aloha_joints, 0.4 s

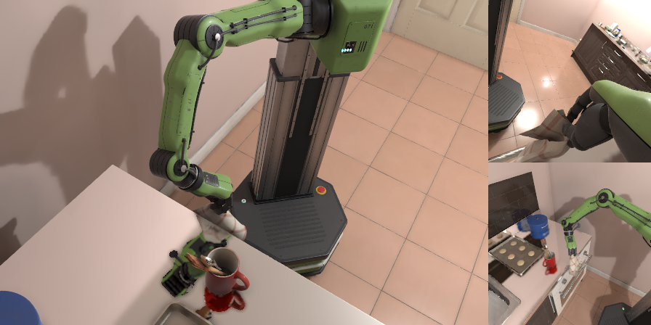R joints -57 124 72 67 48, 424 -437 994, -2 4 -100, 3 100 3, 0, tips 20 53 119, 20 67 124, 5 39 121, -12 51 122. Torso joints 748. Camera 1118 -610 2000, -61 21 -76, 22 97 9
[-0.997, 2.161, 1.252, 1.178, 0.838, 0.00, 0.020, 0.053, 0.119, 0.020, 0.067, 0.124, 0.005, 0.039, 0.121, -0.012, 0.051, 0.122, 0.748]

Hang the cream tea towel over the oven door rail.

[-0.979, 2.121, 1.454, 0.805, 0.972, 0.00, 0.020, 0.068, 0.109, 0.021, 0.053, 0.120, 0.005, 0.036, 0.120, -0.012, 0.052, 0.122, 0.748]
